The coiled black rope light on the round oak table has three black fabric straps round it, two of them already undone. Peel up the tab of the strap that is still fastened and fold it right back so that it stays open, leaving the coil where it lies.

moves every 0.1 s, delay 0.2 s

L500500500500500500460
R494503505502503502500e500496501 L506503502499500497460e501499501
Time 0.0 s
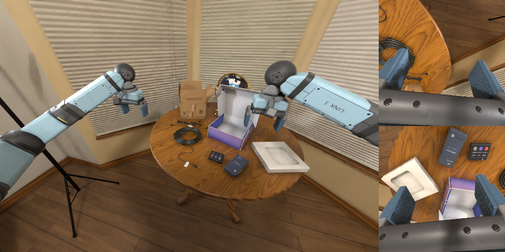C534 R563568347500600500404500529094e631555282 L433574385500600500404500529094e364569325

R485508513505506506500e500490501 L516509505498499492460e502498502
R474514522508509509500e496489505 L526516508497499488460e503496503
R466518529509511511500e487500510 L534521511497499485460e508501506
R461521533509512512500 L538523513497498484460e514512507
R459523534510512512500 L539525513496498485469e519519507
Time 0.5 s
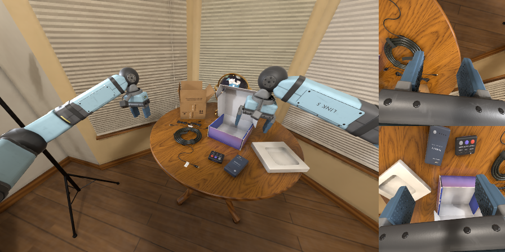C534 R553573357489599511410485540094e628552284 L443580389516599496405517527031e366569327

R460524534510512511500 L539526512496499485500e520521506
R462525533510512511500 L537527511497499484500
R462527532511511512500 L536529511497498484500
R463528532511511512500 L535529511497498484500e523531500
R465529532510512512500 L534530510497498484500
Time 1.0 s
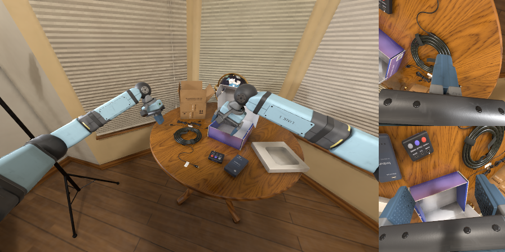C534 R532587375473591533426459554094e615564292 L464595395544589490414545522000e377580330

R467530532510512512500 L533531510497498485500
R468532530510512511500 L532532510497498485500
R469534528510512511500 L531532510497498484500
R471532525511512512500 L527531508496498484500
R476530520511512512500 L523529505496498485500
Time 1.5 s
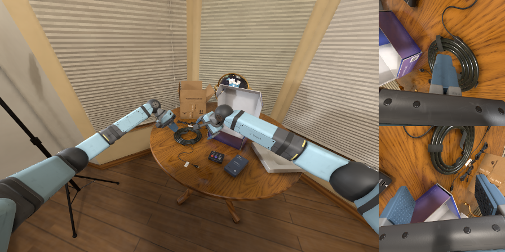C534 R514604392465576555451436558094e599578295 L483612400568572486430570516000e391596329

R483524514509511510500 L517524503497499486500
R489519509507509508500 L511517502498499489500
R493512505505505506500 L505511502499499493500
L502505500
R500500501501501500500
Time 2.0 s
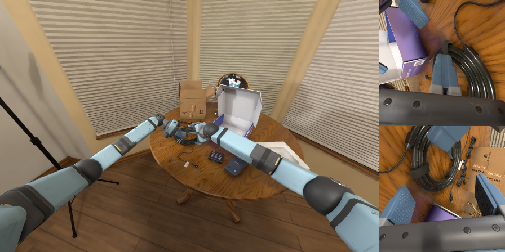C534 R505616399465561571473421555094e590590293 L491623402583553484447584510000e399606325

L500499500
hold
R500505502500502500500 L503504501500502500500
R500512505500506500500 L507510502500506500500
R499517507500508500500 L510515503500508500500
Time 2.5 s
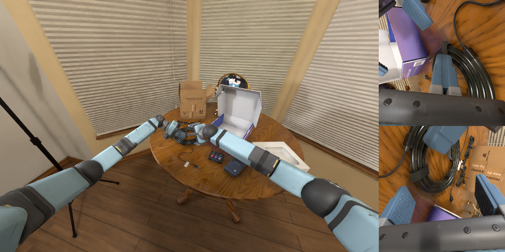C534 R505617400467560573475420555094e589591293 L492624402583553482448585511000e400606325

R500519508500508500500 L511516504500508500500
R500516507500506500500 L508516503500506500500
R499512505500503500500 L504515501
R500507503 L502511500
hold
